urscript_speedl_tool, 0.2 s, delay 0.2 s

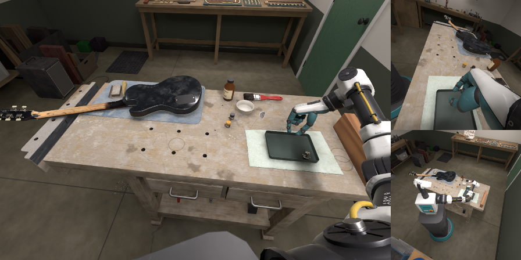R 379 518 460, -18 94 -29, -85 0 53, 7, tips 15 31 125, 15 62 125, 6 44 74, -10 40 66, -21 39 60. Base. Head -18 48. Camera 661, 0 74 67, 100 1 0

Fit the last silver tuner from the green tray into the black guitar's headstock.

speedl(in_tool([-0.003, 0.000, 0.001, 0.00, 0.00, 0.00]), a=5)
rq_move(237)
set_thumb([0.000, 0.000, 0.000])
set_index([0.000, 0.000, 0.000])
set_middle([0.000, 0.000, 0.000])
set_ring([0.000, 0.000, 0.000])
set_little([0.000, 0.000, 0.000])
set_base([-0.061, -0.133, 0.07])
set_head([0.00, 0.00])
